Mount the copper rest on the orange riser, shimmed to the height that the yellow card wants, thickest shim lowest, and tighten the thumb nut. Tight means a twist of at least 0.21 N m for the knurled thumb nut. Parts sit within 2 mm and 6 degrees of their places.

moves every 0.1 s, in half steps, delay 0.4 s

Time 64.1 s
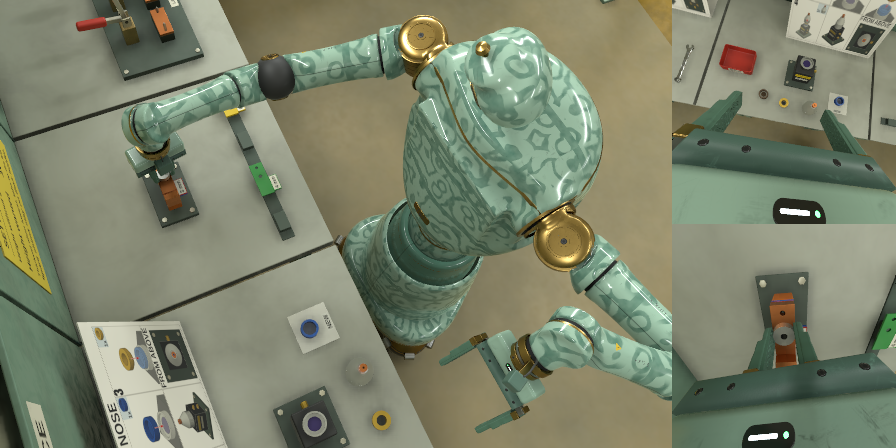C568 R437825402500600501589500546027e497781441 L579766278443576469457505590110e678748284

R500500500498616500500
R500500500498616500500
R500500500498616500500
R500500500498618500500
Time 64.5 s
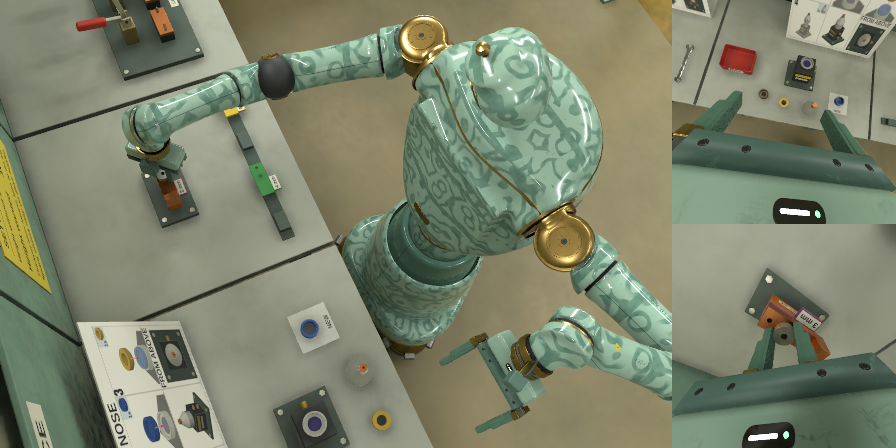C568 R437825402499600501591501459027e497781442 L579766278443576469457505590110e678748284

R500500500498616500500
R498500500498616500500
R498500500498610500500
R498500500498594500500
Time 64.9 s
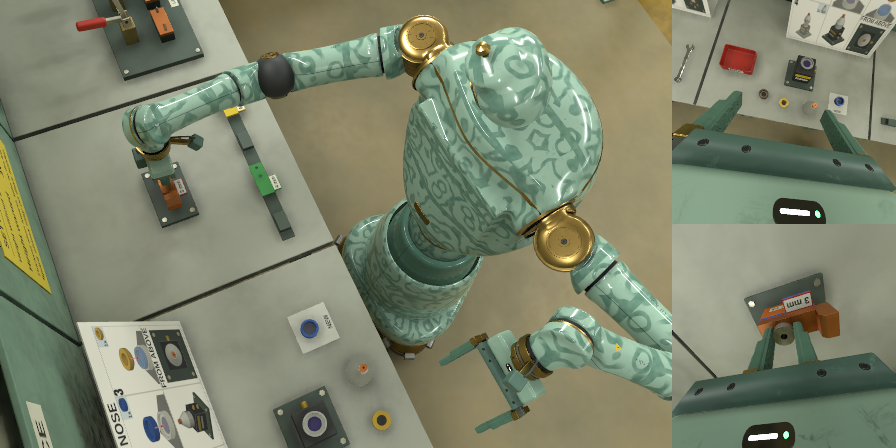C568 R437825402499600501536501407027e496780442 L579766278443576469457505590110e678748284

R500500500498566500514
R500500500498510500509
R500500500498458502500
R500498502498416502500
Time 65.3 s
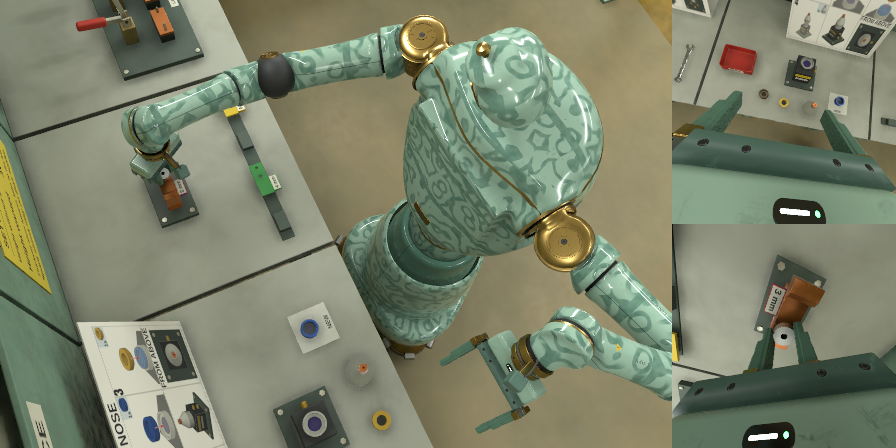C568 R437825402500600502451501413027e496779441 L579766278443576469457505590110e678748284

R500498502500392500500
R500498500500386500500
R500500498500384502500
R502500500502382502500
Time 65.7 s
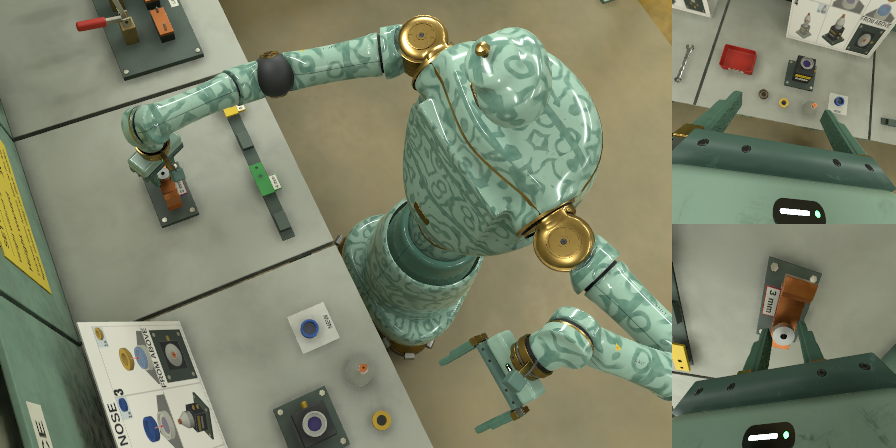C568 R437825402499600501448500415036e496780442 L579766278443576469457505590110e678748284

R502498502502384500500
R500498502500384500500
R500500500500384500500
R500500500500384502500
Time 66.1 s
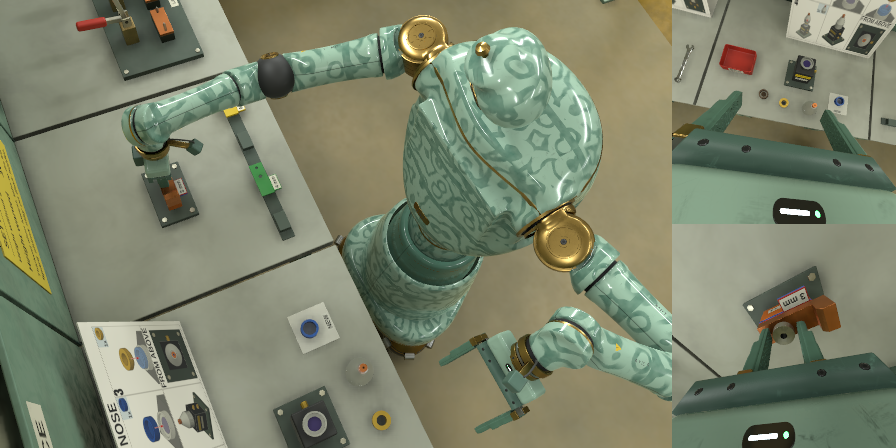C568 R437825402499600500533500406036e496780442 L579766278443576469457505590110e678748284

R500500500500384502500
R502500500502384502500
R502498500502384500500
R500498500500384500500
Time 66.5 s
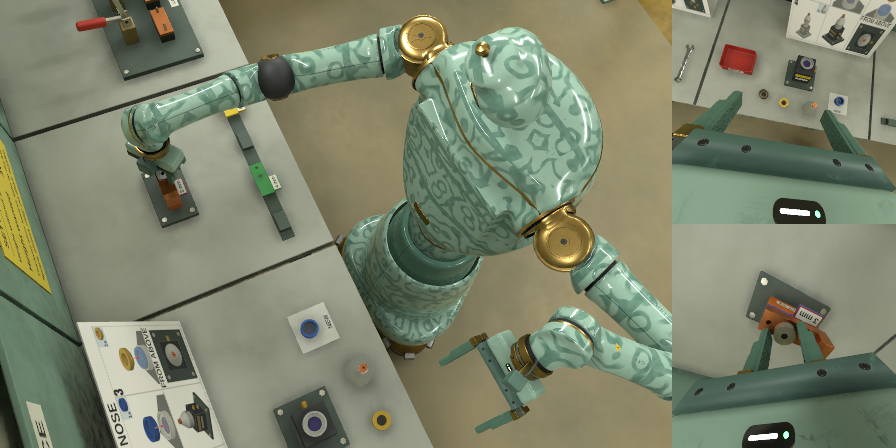C568 R437825402500600500594500467036e497781441 L579766278443576469457505590110e678748284

R500498500500382502500
R502500502500382502500
R500500502500384500500
R500500500500384500500
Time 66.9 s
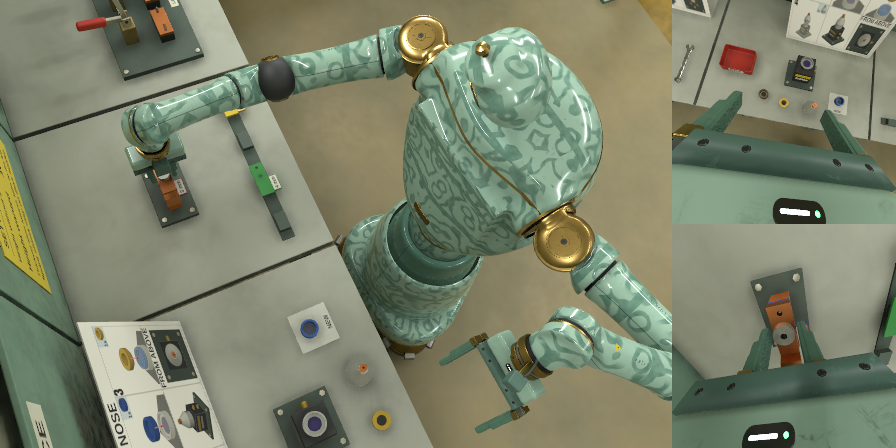C568 R437825402500600500585500552036e497781441 L579766278443576469457505590110e678748284

R500498498500388502500
R500498500500408502500
R500498502500432500500
R500500502500462500500
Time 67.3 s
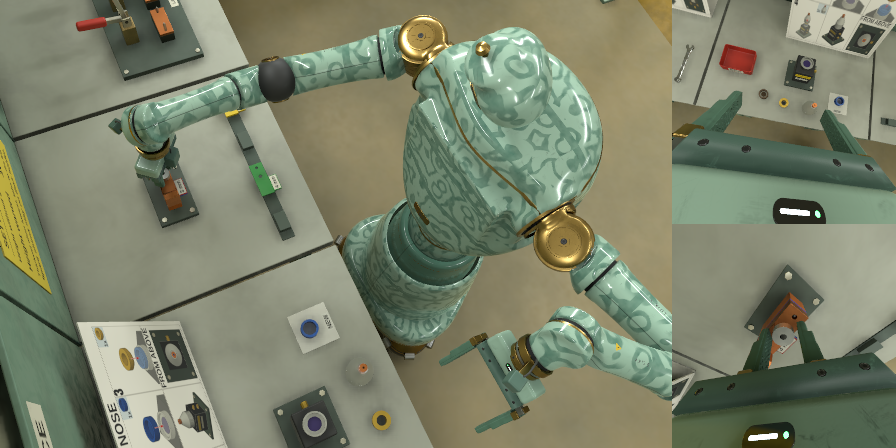C568 R437825402500600500523500597036e497782440 L579766278443576469457505590110e678748284

hold
R502498500500498500500
R502498500
R500498500500506500479
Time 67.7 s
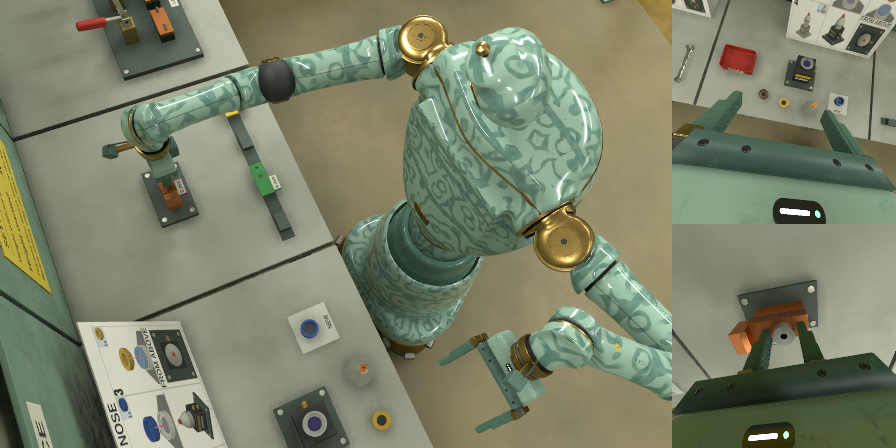C568 R437825402500600500450500587036e497782440 L579766278443576469457505590110e678748284

R500500500500528500500
R500500500500556500500
R500500500500586500500e496496508
R500500500500606500500
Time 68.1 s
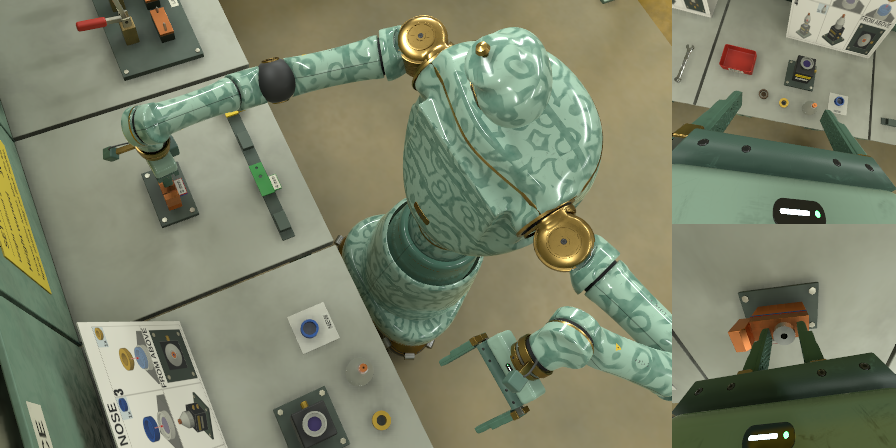C568 R437825402500600500449500586036e497782440 L579766278443576469457505590110e678748284

R500500500500614500500
R500500500498616500500
R500500500498616500500
R500500500498616500500
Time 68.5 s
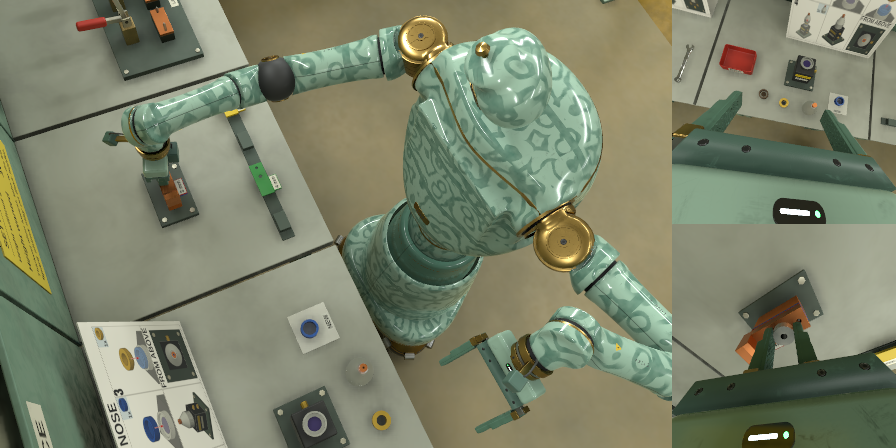C568 R437825402500600500487500599026e497781441 L579766278443576469457505590110e678748284

R500500500498618500500
R500500500498616500500
R500500500498616500500
R500500500498616500500
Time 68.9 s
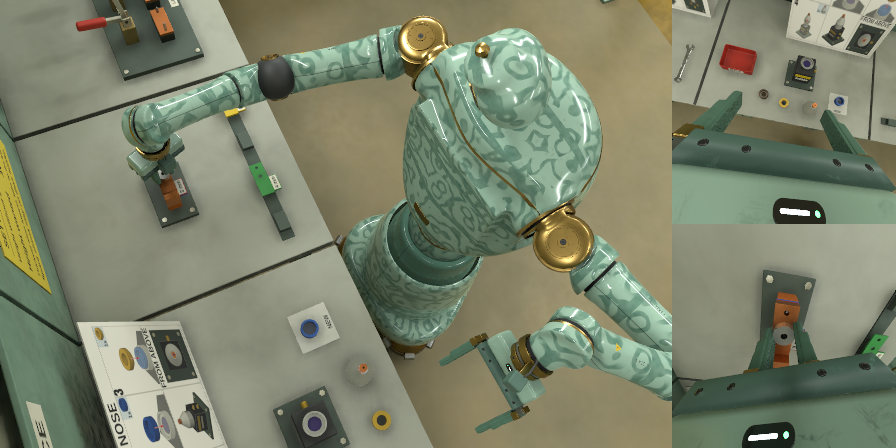C568 R437825402500600501576500565026e496781441 L579766278443576469457505590110e678748284

R500500500498614500500
R500500500498618500500
R500500500498618500500
R500500500498616500500
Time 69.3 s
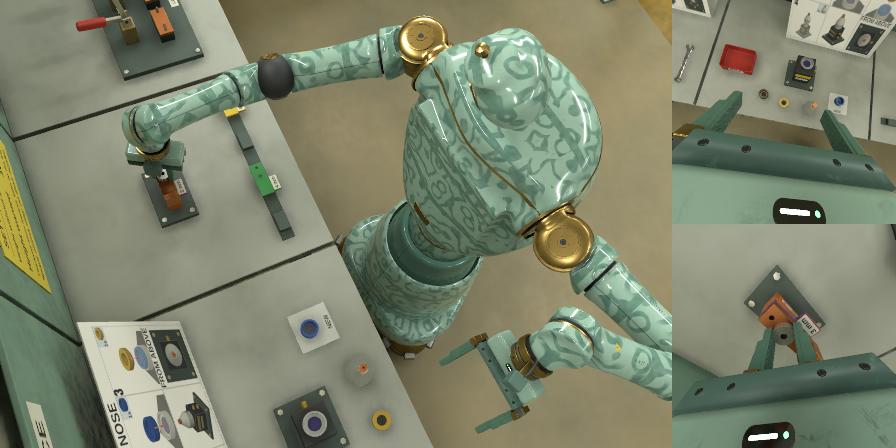C568 R437825402500600501600500491026e496781442 L579766278443576469457505590110e678749284

R500500500498616500500
R500500500498616500500
R500500500498616500500
R500500500498612500500
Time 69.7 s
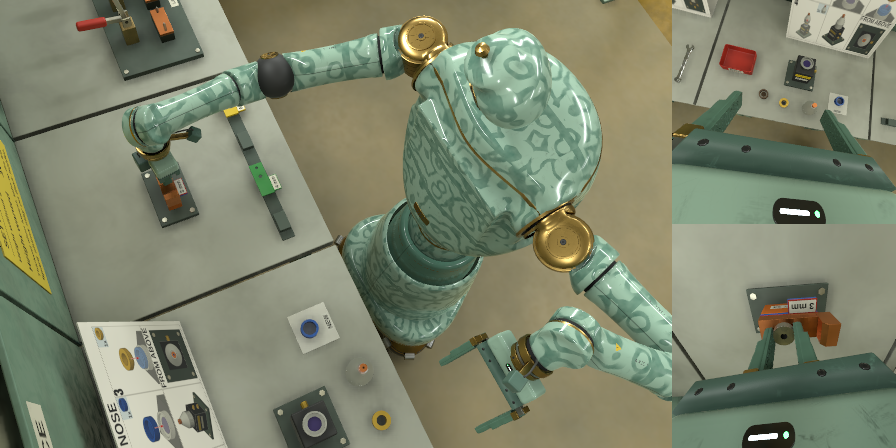C568 R437825402500600501546501411026e496780442 L579766278443576469457505590110e678749284

R500500500498594500500
R500500500498566500515
R500500500498510500510
R500498500498458502500
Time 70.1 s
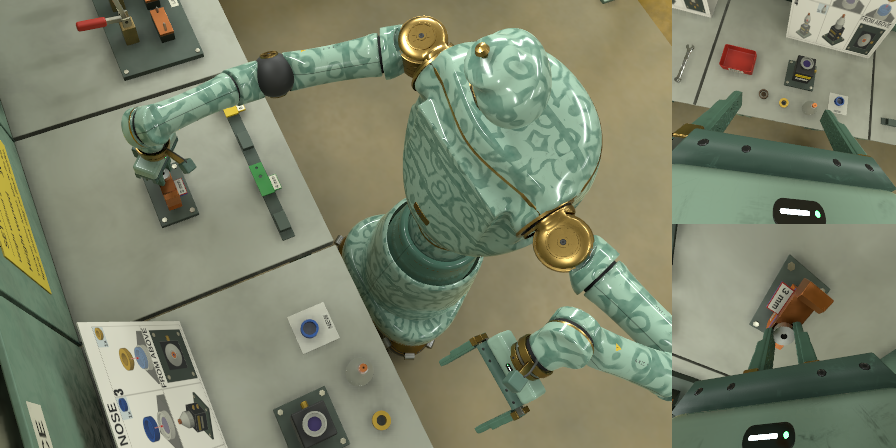C568 R437825402500600501470501405026e496780442 L579766278443576469457505590110e678749284

R500498500500416502500
R500500502500394500500
R502500500500386500500
R502498500500384500500
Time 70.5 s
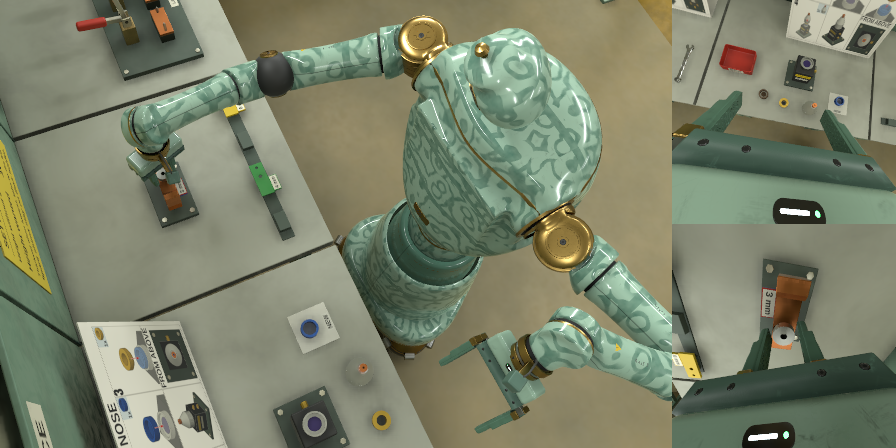C568 R437825402500600501436501423036e496779442 L579766278443576469457505590110e678749284

R500498500500384502500
R500500500500382502500
R500500502502384500500
R500498502502384500500
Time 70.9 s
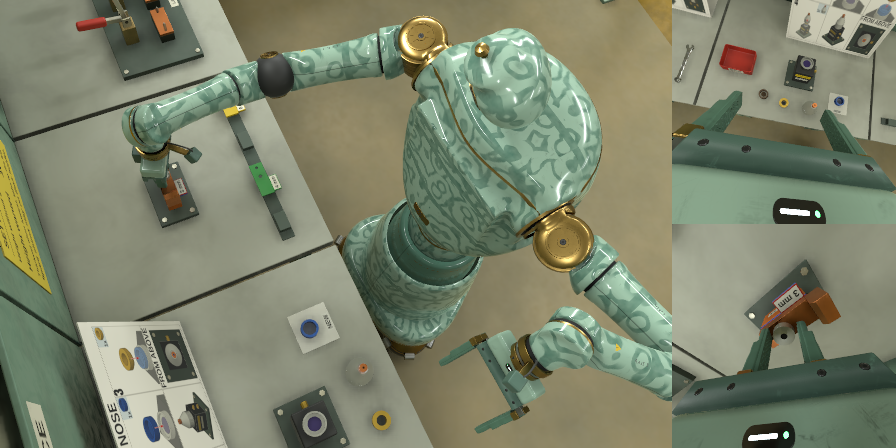C568 R437825402500600500510500401036e496780442 L579766278443576469457505590110e678749284

R500498500500384502500
R502500500500384502500
R502500500500382500500
R500500500500384500500
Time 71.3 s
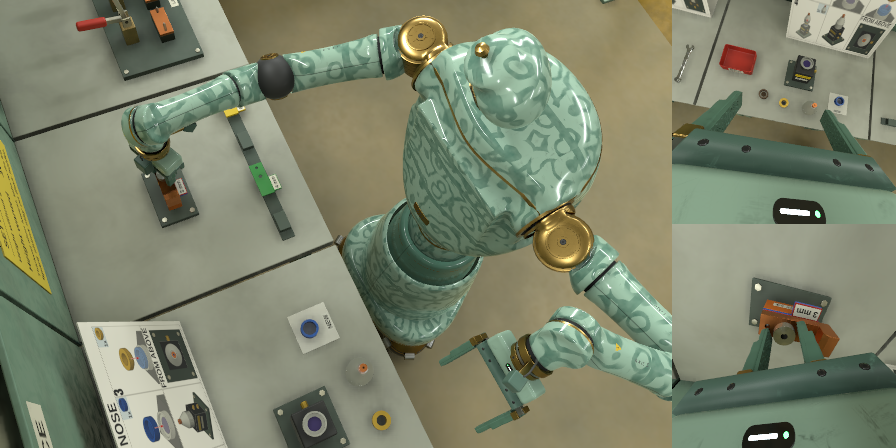C568 R437825402500600500584500446036e496781442 L579766278443576469457505590110e678749284

R500498500500384502500
R500498500500384502500
R500500502500384502500
R502500500500384502500
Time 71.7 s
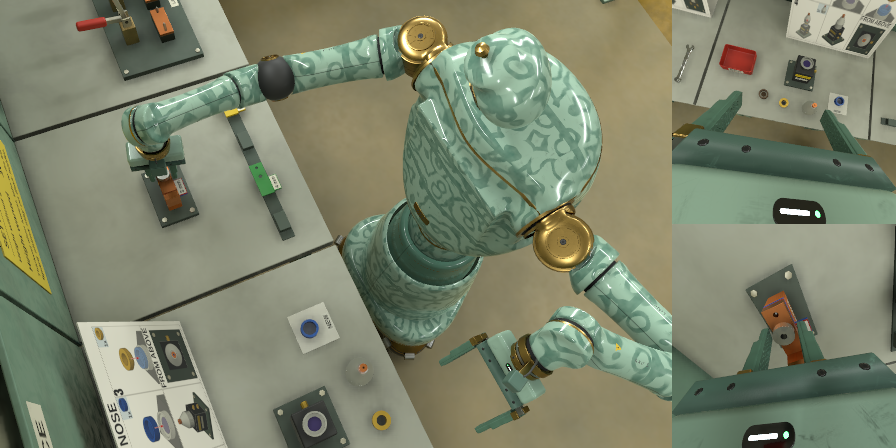C568 R437825402500600500594500533036e497781441 L579766278443576469457505590110e678749284

R502498500502384502500
R500498500500388502500
R500498500500406500500
R500500502500430500500
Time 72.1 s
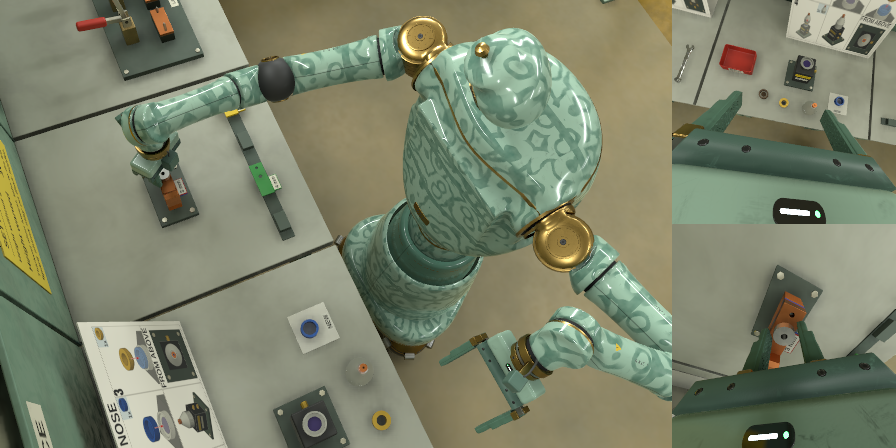C568 R437825402500600500533500594036e497782441 L579766278443576469457505590110e678748284

R500498500500462500500
hold
hold
R500500502
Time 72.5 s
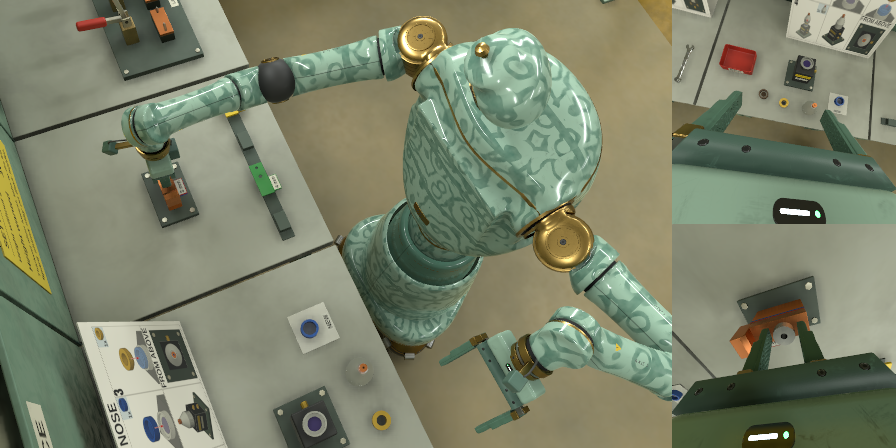C568 R437825402500600500458500591036e497782440 L579766278443576469457505590110e678749284

R500500502500508500479
R500500502500544500500
R500500500500584500500
R500500500500602500500e498494506
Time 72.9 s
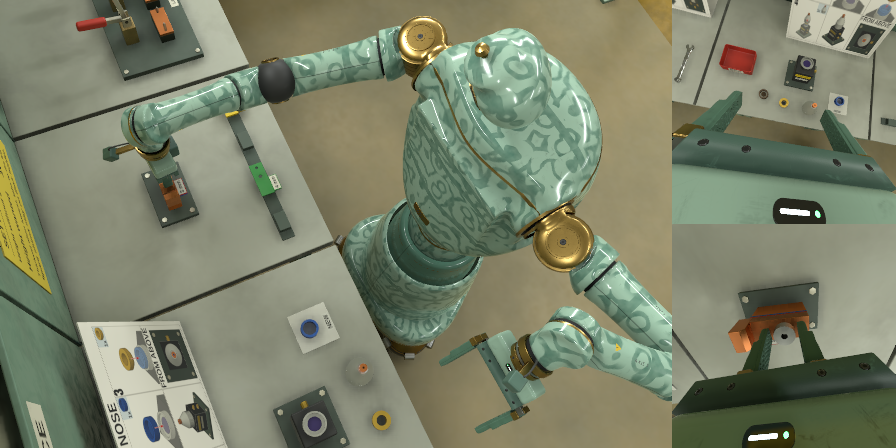C568 R437825402500600500449500586036e497782440 L579766278443576469457505590110e678748284

R502500500500604500500
R502500500500604500500
R502500500500604500500
R500500500500604500500
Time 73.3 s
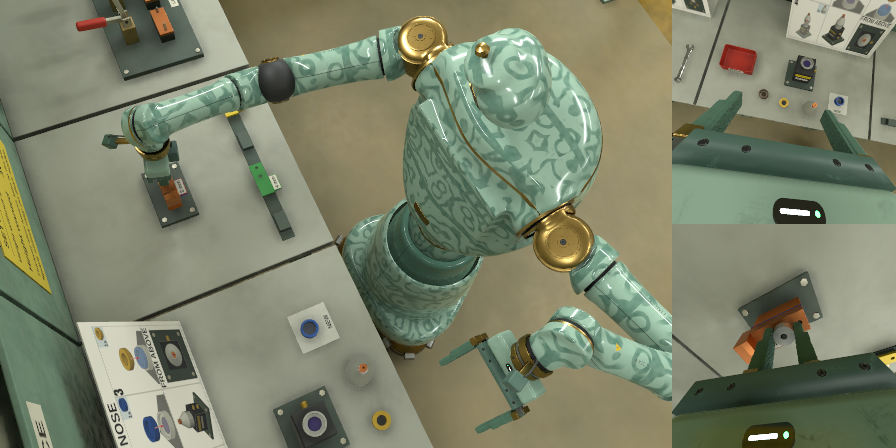C568 R437825402500600500489500599027e497782440 L579766278443576469457505590110e678748284

R500500500498604498500
R500500500498606498500
R500500500498606500500
R500500500500604500500
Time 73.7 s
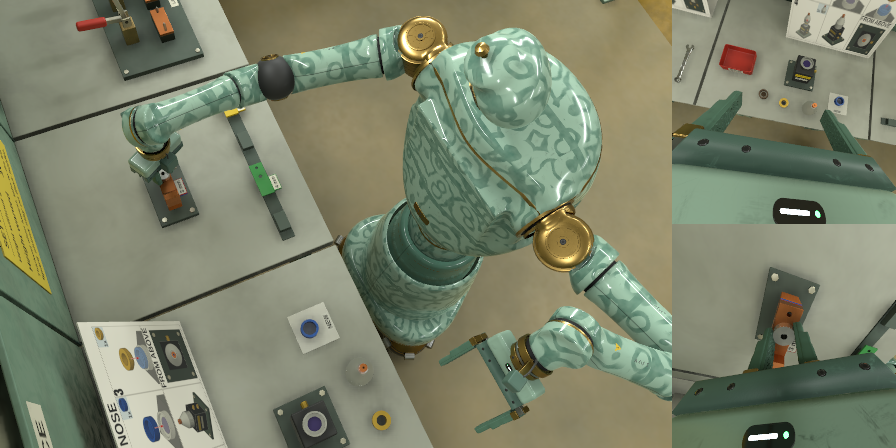C568 R437825402499600501564500576027e497781441 L579766278443576469457505590110e678748284

R500500500500604500500
R500500500498606500500
R500500500498604500500
R500500500498604500500
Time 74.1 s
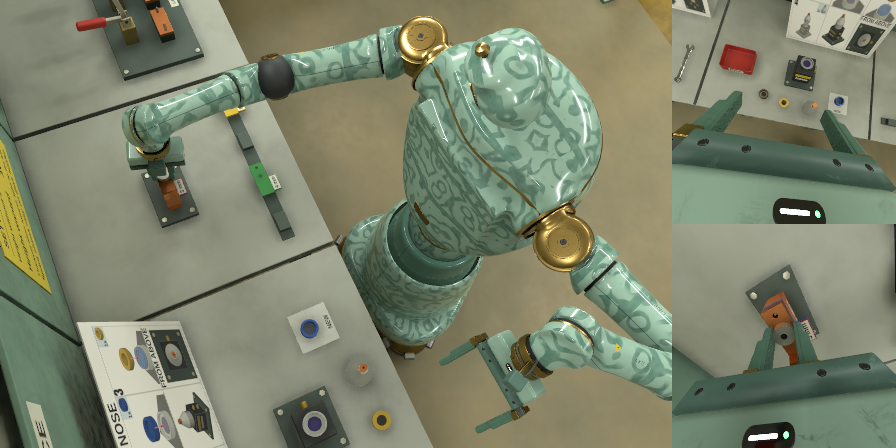C568 R437825402500600500599500516027e496781442 L579766278443576469457505590110e678748284

R500498500498602500500
R500498500498584498500
R500498500498562498500
R500498500500554500500
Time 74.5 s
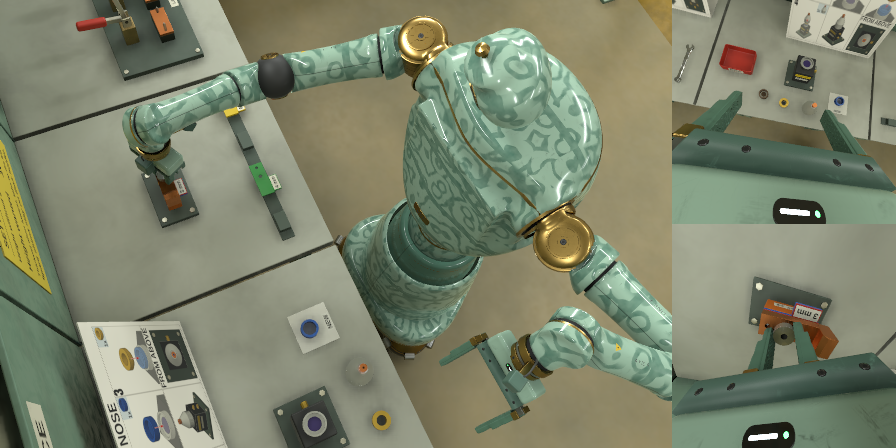C568 R437825402499600501574501433027e496781442 L579766278443576469457505590110e678748284

R500498500500550500500
R500498500500538500500
R500498500500526500500
R500498500500520500500
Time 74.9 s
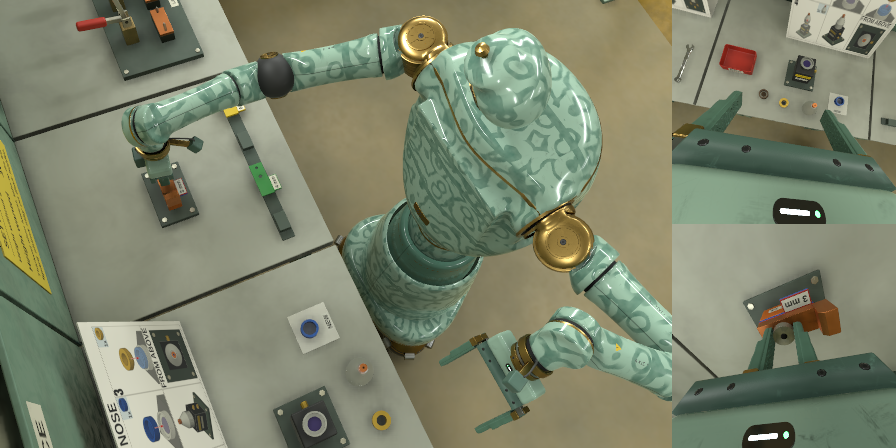C568 R437825402500600500524500403027e496780442 L579766278443576469457505590110e678748284

R500498500500518500500
R500498500500500500500
hold
hold
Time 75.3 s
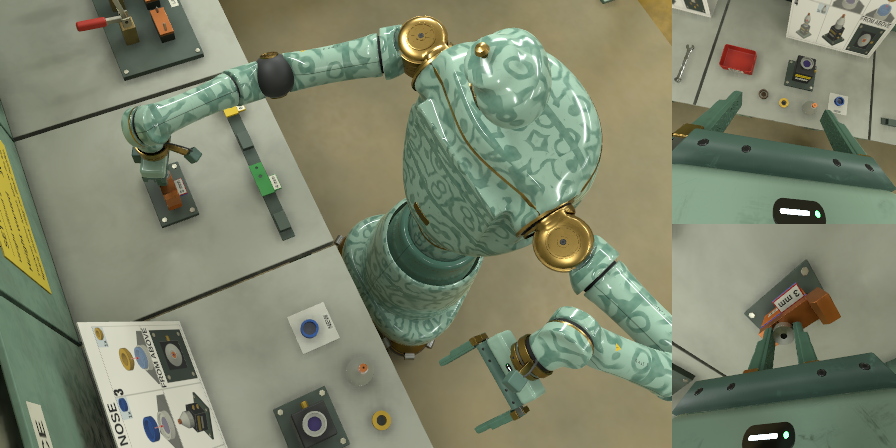C568 R437825402500600501499501400026e496780442 L579766278443576469457505590110e678748284

hold
hold
R502498500500496500524
hold
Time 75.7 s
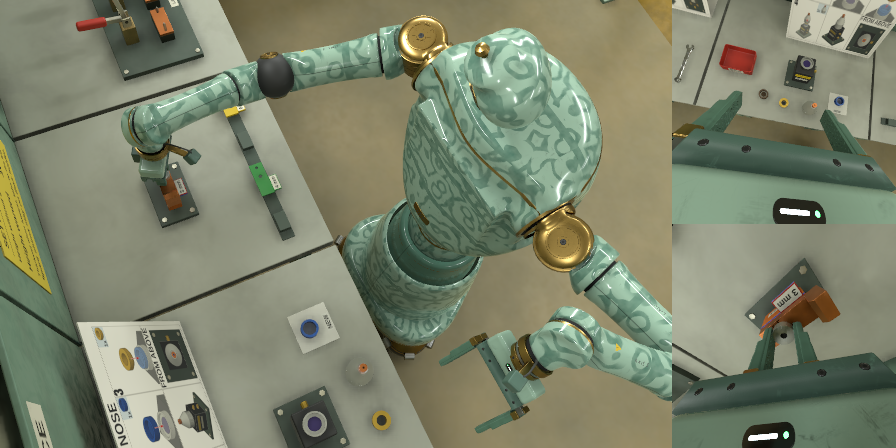C568 R437825402500600501496501400026e496780442 L579766278443576469457505590110e678748284

hold
hold
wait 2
R500498502
R500482502
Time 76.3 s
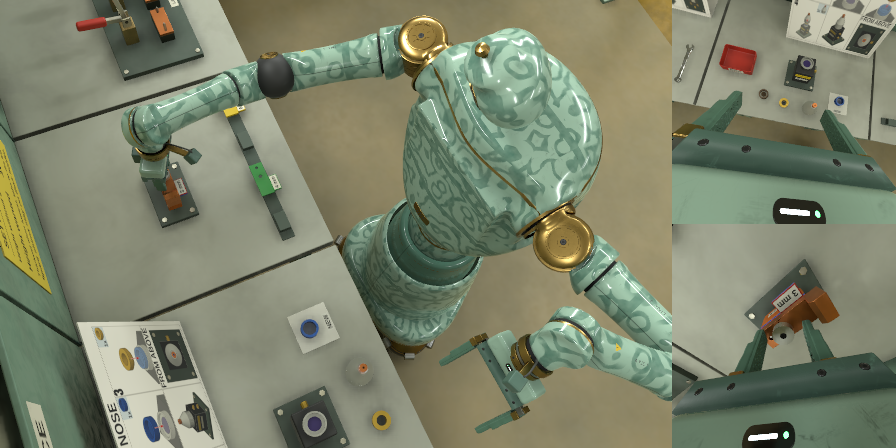C568 R437825402500600501498501400050e496780442 L579766278443576469457505590110e678748284

R502462502
R518444508
R536432517
R549434527e494478572
R559446531e496470582
R557462529
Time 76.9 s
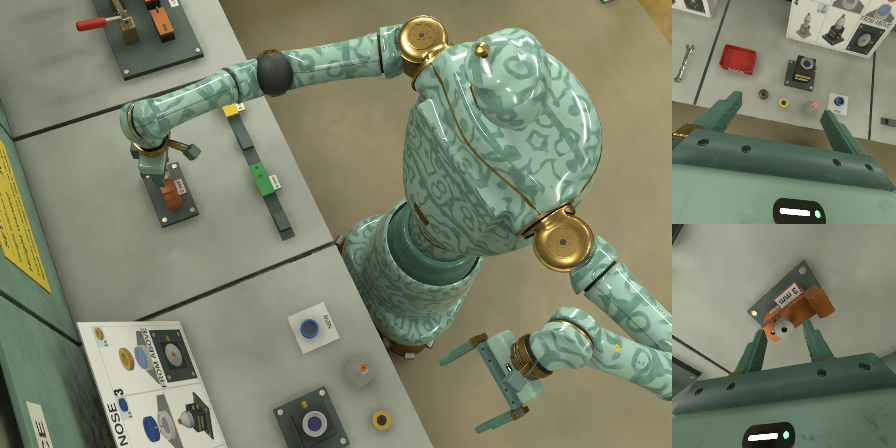C568 R438820402500600501498501400050e496778442 L579766278443576469457505590110e678748284

R540474521
R522486512
R508496504
hold
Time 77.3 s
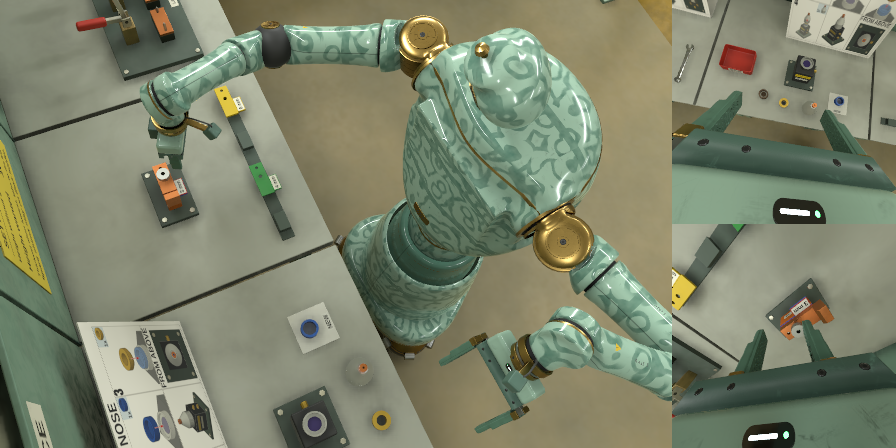C568 R449806407498600501498501400050e495774457 L579766278443576469457505590110e678748284

R502500500
hold
hold
hold
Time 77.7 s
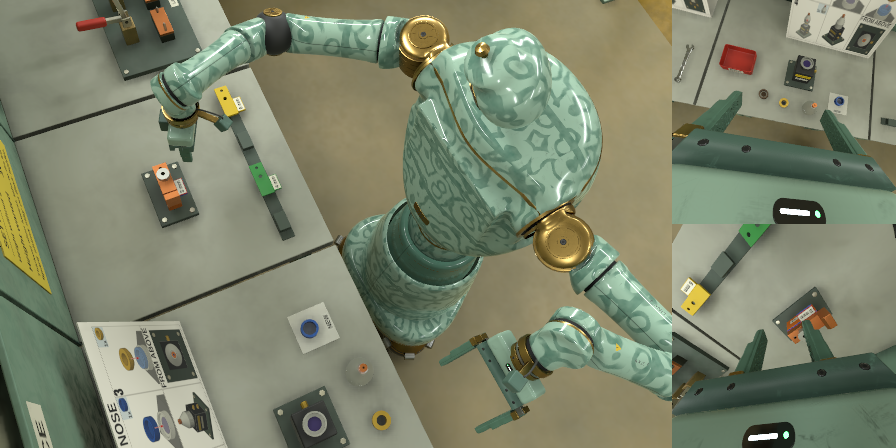C568 R453804409500600501498501400050e495772463 L579766278443576469457505590110e678748284

hold
hold
hold
hold
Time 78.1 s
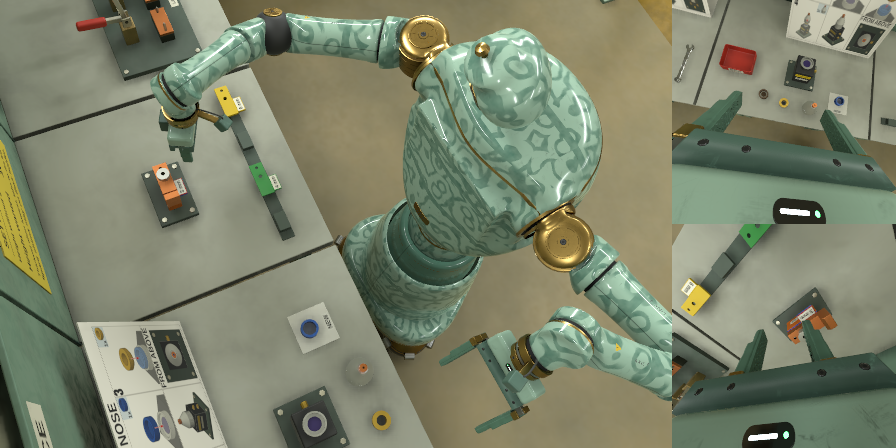C568 R453804409500600501498501400050e495772463 L579766278443576469457505590110e678748284

hold
hold
hold
hold
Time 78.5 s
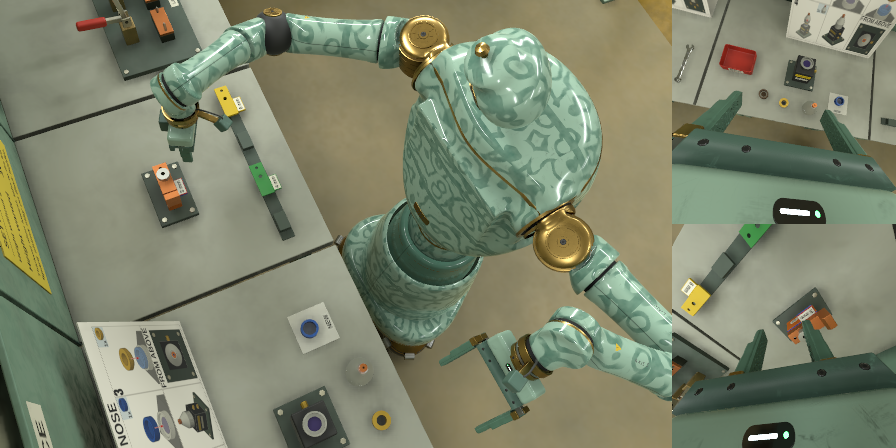C568 R453804409500600501498501400050e495772463 L579766278443576469457505590110e678748284

done
